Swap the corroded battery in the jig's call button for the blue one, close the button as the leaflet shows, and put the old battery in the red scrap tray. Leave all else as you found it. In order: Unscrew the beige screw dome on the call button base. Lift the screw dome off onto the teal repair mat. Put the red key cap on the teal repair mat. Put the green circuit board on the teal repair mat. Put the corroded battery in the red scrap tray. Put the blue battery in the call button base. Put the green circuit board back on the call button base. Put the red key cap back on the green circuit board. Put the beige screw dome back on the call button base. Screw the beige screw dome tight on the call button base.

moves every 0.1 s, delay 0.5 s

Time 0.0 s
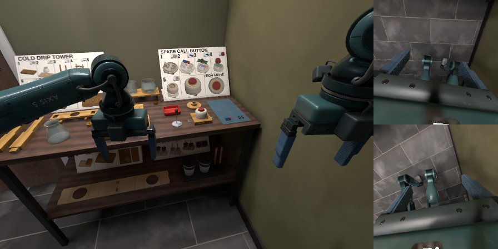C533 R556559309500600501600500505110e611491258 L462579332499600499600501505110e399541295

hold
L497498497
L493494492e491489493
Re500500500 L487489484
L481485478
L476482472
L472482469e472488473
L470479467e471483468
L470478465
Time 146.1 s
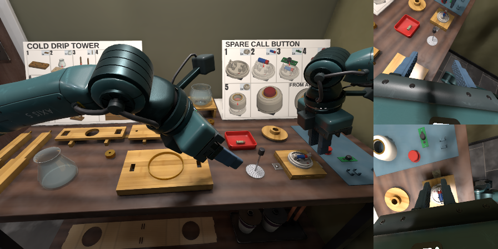C534 R588575335530595502504501400024e613506274 L517556313565571528539501408078e409537301

R527508504499500509500
R526508504499500509500
R524510504500500507500
R521513504500500505500
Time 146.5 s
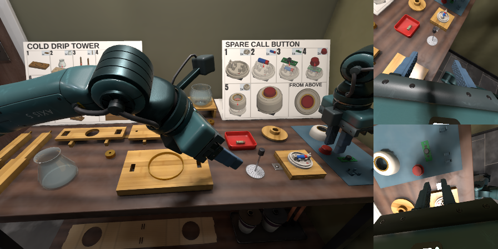C534 R600577337516599501505500400024e620513268 L517556313565571528539501408078e409537301

R515514503500500503500
R508512502
R503508500
hold
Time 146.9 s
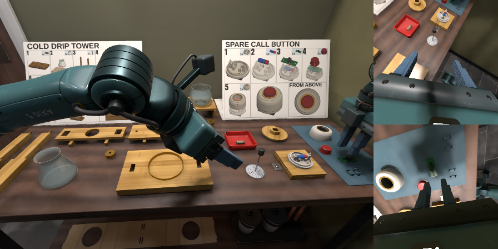C534 R611580338504600500505500400024e624519265 L517556313565571528539501408078e409537301

hold
hold
R500501500
R500502500500500500503
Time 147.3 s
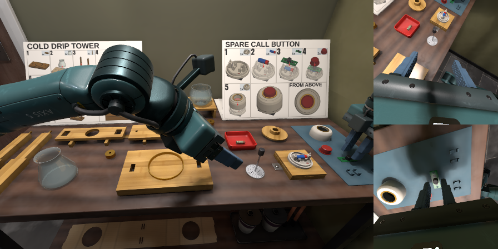C534 R615585339501600500505500400024e625521265 L517556313565571528539501408078e409537301

R501504500
R501505500500500500495
R501505500
R500505500
R500504500
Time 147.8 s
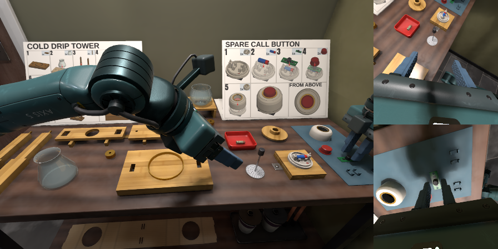C534 R615586339501600500505500400027e625521265 L517556313565571528539501408078e409537301

R500503500
R500502500
hold
hold
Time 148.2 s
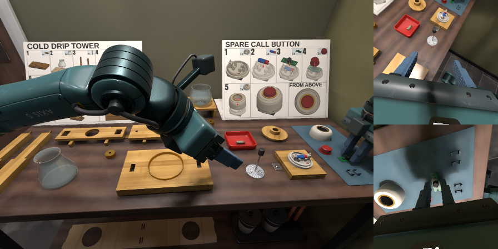C534 R615588339501600500505500400022e625522265 L517556313565571528539501408078e409537301

hold
R500500500500500500494
hold
hold
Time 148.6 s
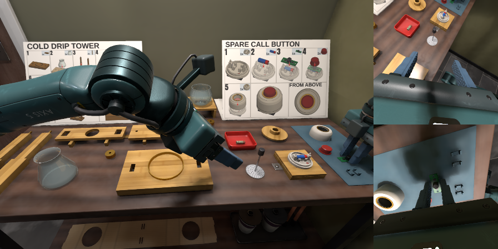C534 R615589339501600500505500400022e625522265 L517556313565571528539501408078e409537301

R500500500500500500494
hold
R500500500500500500496
hold
R500500500500500500496
hold
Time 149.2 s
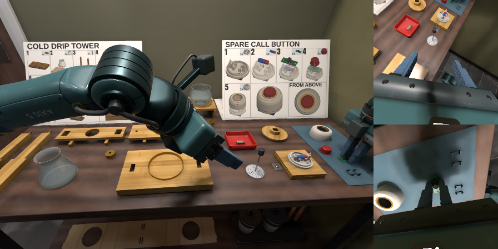C534 R615589339501600500505500400013e625522265 L517556313565571528539501408078e409537301

hold
R500494500
R499487500e501500498
R494483500
R488483498
R481484498
R477485497500501500500
R476487497
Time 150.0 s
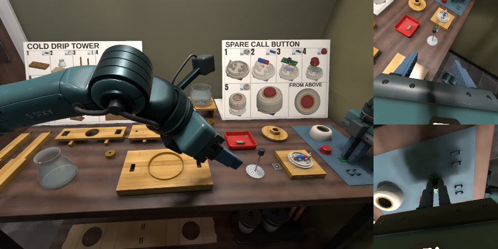C534 R615587339501600500505500400012e625522265 L517556313565571528539501408078e409537301

R475487496
R474490496
R474494496
R473497496
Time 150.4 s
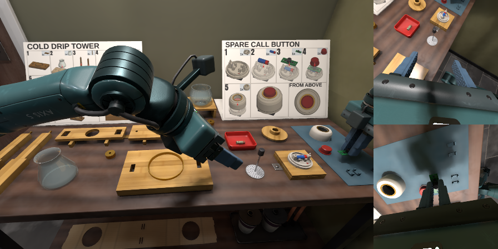C534 R610581338501600501504500400012e624519265 L517556313565571528539501408078e409537301

R472499496
R472499496e495496507
R472499497
R473498497
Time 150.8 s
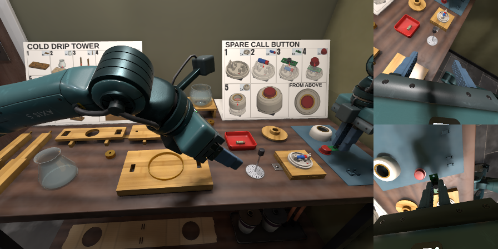C534 R599576337501600500504500400012e622516266 L517556313565571528539501408078e409537301

R474498496
R481503497
R489508498
R496507499
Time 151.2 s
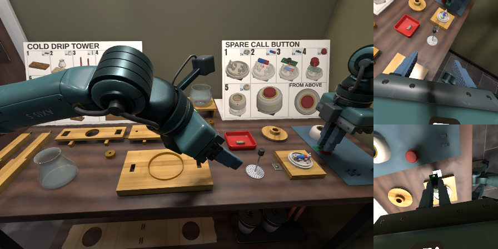C534 R587575335501600500504500400012e620513269 L517556313565571528539501408078e409537301

hold
hold
R500500501
R499500501
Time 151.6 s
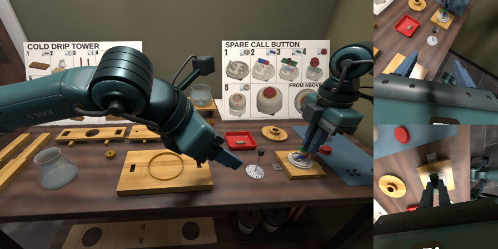C534 R578576334501600500504500400012e617511271 L517556313565571528539501408078e409537301

R499500500
R499500499
hold
hold
hold
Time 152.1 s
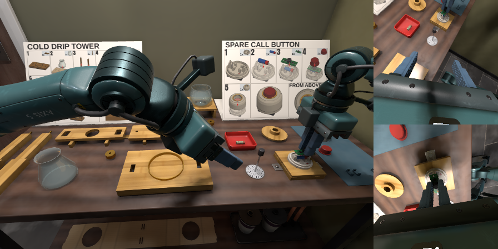C534 R577577334501600500504500400012e617511272 L517556313565571528539501408078e409537301

hold
R500501500
R500502500
R500503500
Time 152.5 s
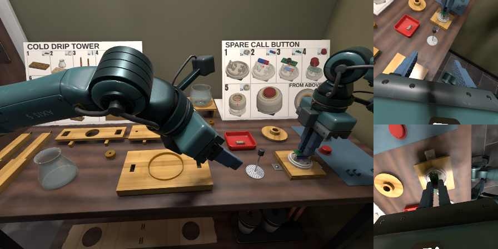C534 R577577334501600500504500400012e617511272 L517556313565571528539501408078e409537301

R500503500
R500503500
hold
R500501500
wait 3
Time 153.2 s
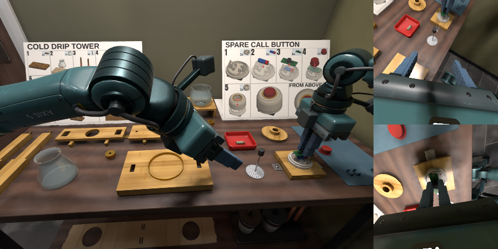C534 R577578334501600500504500400012e617511272 L517556313565571528539501408078e409537301

R500501500
R500502500
R500503500
hold
R500502500
R500502500
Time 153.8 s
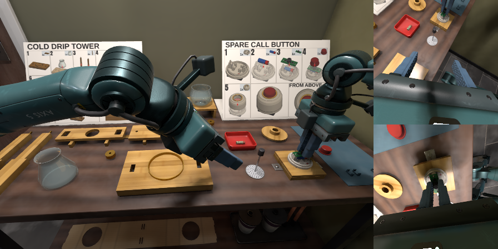C534 R577579334501600500504500400012e617511272 L517556313565571528539501408078e409537301

hold
hold
hold
R500501500500500500514
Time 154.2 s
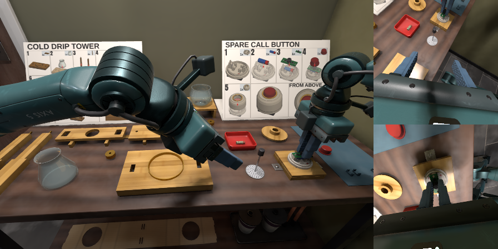C534 R577579334501600501504500400012e617512272 L517556313565571528539501408078e409537301

R500501500500500500510
hold
hold
hold
hold
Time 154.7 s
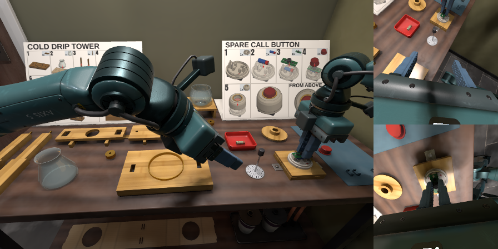C534 R577579335501600501505501400012e618511274 L518555314564571529540501408078e410536300

R500497500
R500495500500500500506
R499493500
R500492500500500500508
R500492500
R500494500
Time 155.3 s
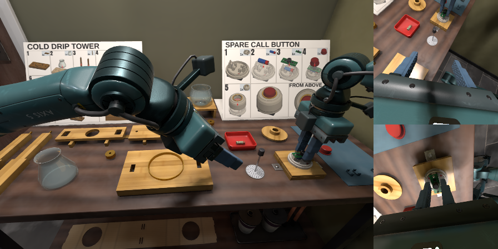C534 R577580334501600501504500400022e617512272 L517556313565571528539501408078e409537301

hold
R500499500
hold
hold
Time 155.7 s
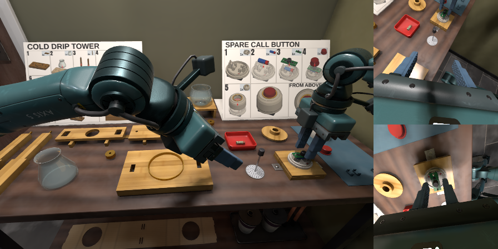C534 R577577334501600501504500400030e617511271 L517556313565571528539501408078e409537301

R505500503500500500505
R512500505500500500506
R519501508
R523501510
R525502511
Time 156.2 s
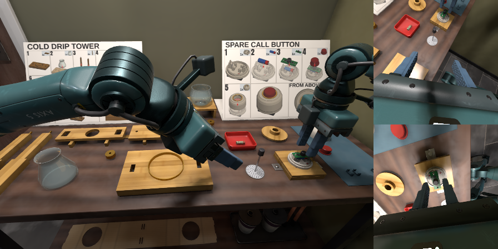C534 R577575334501600501504501400030e617510271 L517556313565571528539501408078e409537301

R525504512500499500500e503509501
R524506513
R524507513500500500505
R524506513
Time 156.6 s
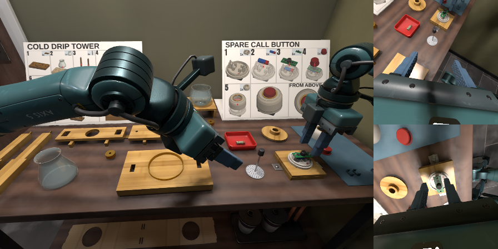C534 R582576336501600501504501400036e618512271 L517556313565571528539501408078e409537301

R524508512
R522510512500500500497
R519512510
R512513506
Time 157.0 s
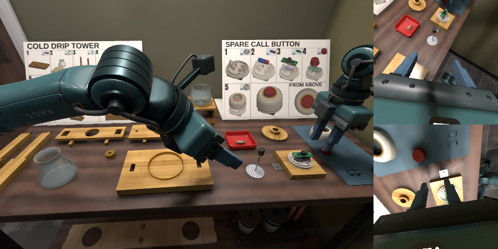C534 R593577341500600500504500400036e619514272 L517556313565571528539501408078e409537301

R506513502
R502508501
R501503500
hold
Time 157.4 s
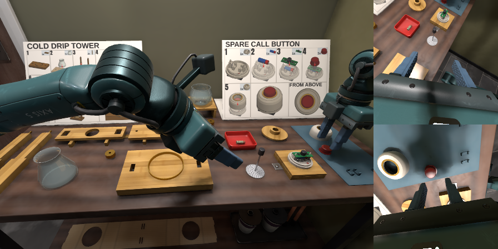C534 R602581346500600500504500400038e618516274 L517556313565571528539501408078e409537301

hold
R500501500
R499502500500500500503
R499504500
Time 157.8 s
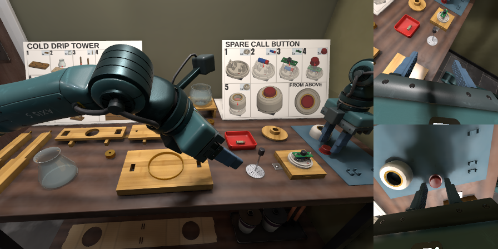C534 R605585348500600500504500400038e618518275 L517556313565571528539501408078e409537301

R500505500500500499496
R500506500
R499506500
R499505500
R500503499
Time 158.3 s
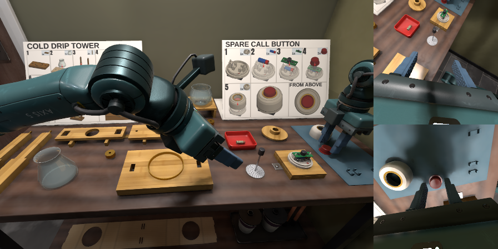C534 R605586347500600500504500400041e618518275 L517556313565571528539501408078e409537301

hold
hold
hold
R500500500500500501495
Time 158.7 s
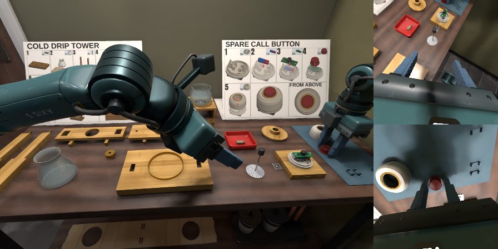C534 R605588347501600500504500400036e618518275 L517556313565571528539501408078e409537301

hold
R500500500500500500495
R500500500500500500495
hold
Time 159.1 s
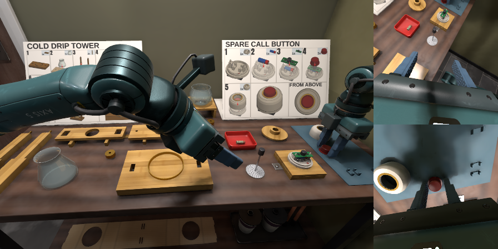C534 R605589347501600500504500400036e618518275 L517556313565571528539501408078e409537301

R500501500500500500495
hold
hold
hold
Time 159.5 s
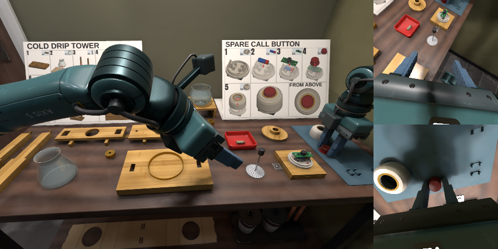C534 R605588347500600500504500400027e619519275 L517556313565571528539501408078e409537301

hold
R500495500
R499489500
R495482499
R490480496
R484481493e501495495
R481482491
R480484490
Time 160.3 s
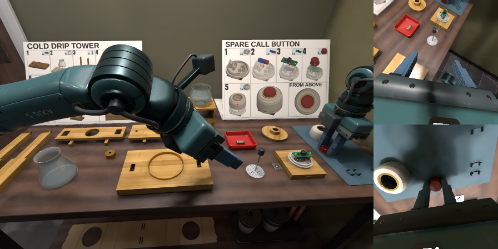C534 R605587347500600500504500400026e618518275 L517556313565571528539501408078e409537301

R478485490
R477489489
R476493488
R475497487
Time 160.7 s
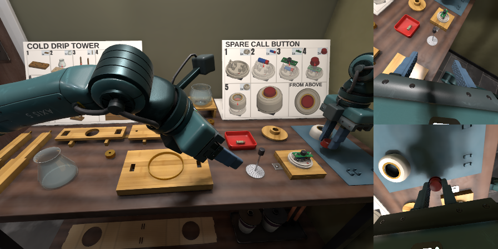C534 R600579345501600500504500400026e619515273 L517556313565571528539501408078e409537301

R475498487
R475498487
R476499488
R483504492
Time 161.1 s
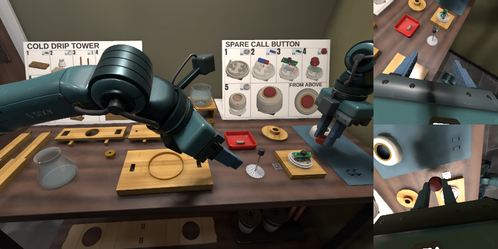C534 R590574341501600500504500400026e618512271 L517556313565571528539501408078e409537301

R492508496
R498507499
hold
R500501500
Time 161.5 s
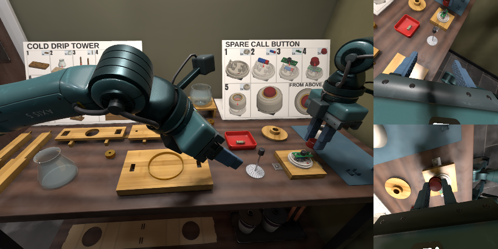C534 R580573335501600500504500400026e617510271 L517556313565571528539501408078e409537301

hold
hold
hold
hold
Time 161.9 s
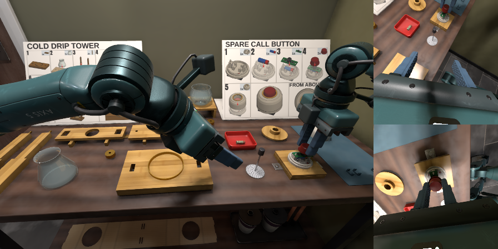C534 R576575333500600500504500400026e617510271 L517556313565571528539501408078e409537301

R500500501
R500501501e502503501
R500502500
hold
R501501500
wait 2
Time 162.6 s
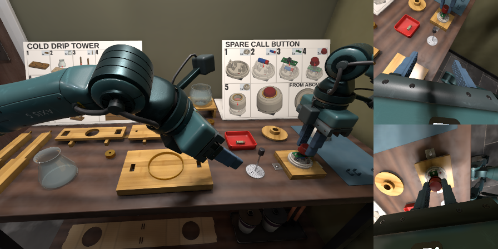C534 R576576334501600500504500400026e617510272 L517556313565571528539501408078e409537301

hold
hold
R500501500
R500502500
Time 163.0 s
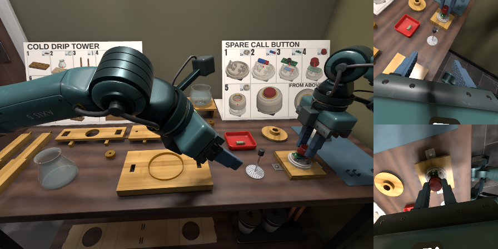C534 R577576335500600500505500400026e618510273 L518555314564571529540501408078e410536300

R500503500
R500503500
R500502500
R500502500
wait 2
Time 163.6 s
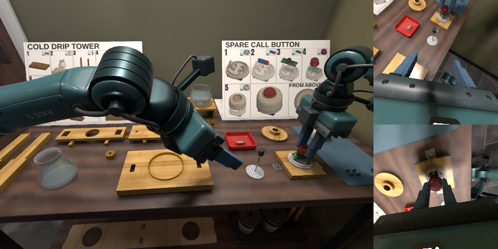C534 R577576335500600500505500400026e618510273 L518555314564571529540501408078e410536300

hold
R500500500500500500514
R500500500500500500511
hold
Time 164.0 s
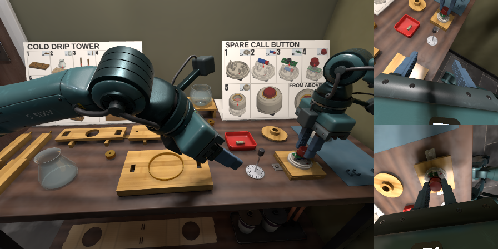C534 R577577335500600500505500400026e618511273 L518555314564571529540501408078e410536300

hold
hold
hold
R501492500500500500505
R502486501500500500516
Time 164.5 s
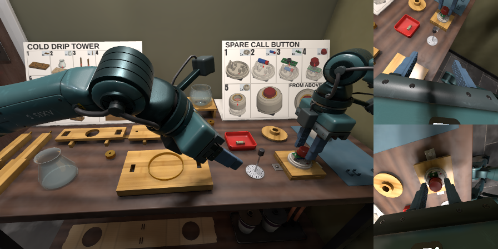C534 R576578334500600500504500400037e617511272 L517556313565571528539501408078e409537301

R508485508
R515490515500500500513
R522495521
R524498523500500500513
R525499523
R525499524500500499503
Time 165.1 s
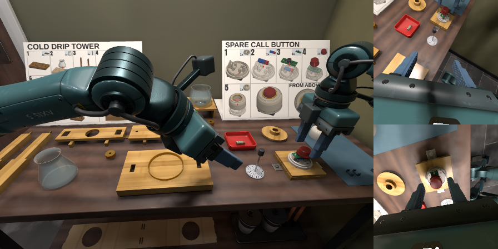C534 R578572336500600501506501400053e618509273 L518555314564571529540501408078e410536300

R526501523
R526504522
R525506522
R524506523
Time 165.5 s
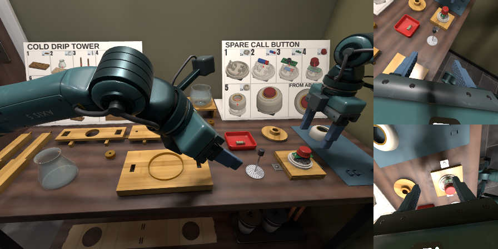C534 R588571346500600500505500400075e616510276 L518555314564571529540501408078e410536300

R525506524
R525508523
R523511521
R520513518
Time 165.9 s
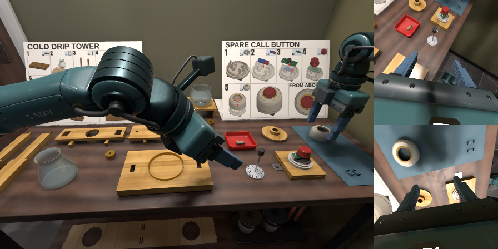C534 R599572355501600500505500400076e613512282 L518555314564571529540501408078e410536300

R514515512
R507515506
R503509502
R501503500
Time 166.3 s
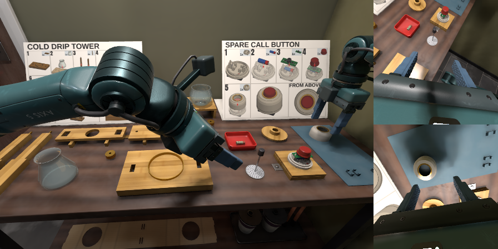C534 R609576365501600500505500400076e608516290 L518555314564571529540501408078e410536300

hold
R500500500
hold
R500502500
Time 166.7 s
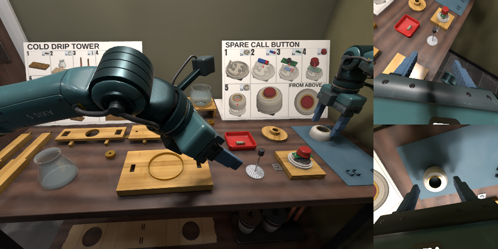C534 R613581368501600500505500400076e605520294 L518555314564571529540501408078e410536300

R500504500500500500503e502505500
R500506500
R499508500500500500495
R499508500
R499508499
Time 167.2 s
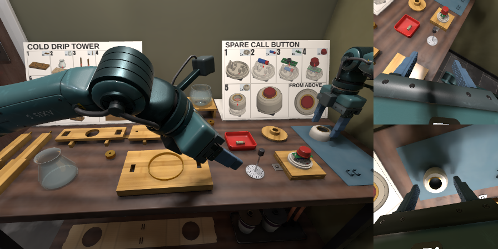C534 R613581368501600500505500400076e606520293 L518555314564571529540501408078e410536300

R499508500500500500497
R500508501500500500496
R500507501
R500504500e498498501
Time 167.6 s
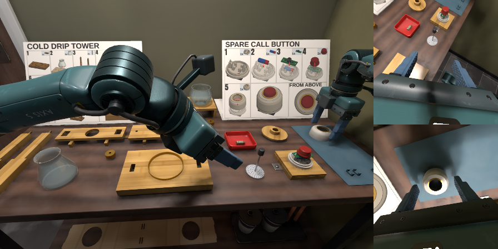C534 R613585367501600501504500400074e605522292 L517556313565571528539501408078e409537301

hold
R500500500
hold
hold
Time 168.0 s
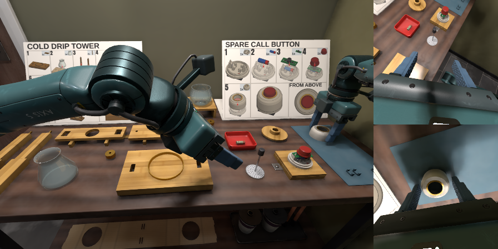C534 R613588367501600500504500400070e606524292 L517556313565571528539501408078e409537301

R500500500500500500460
R500500500500500500460
R500500500500500500460
R500500500500500500490
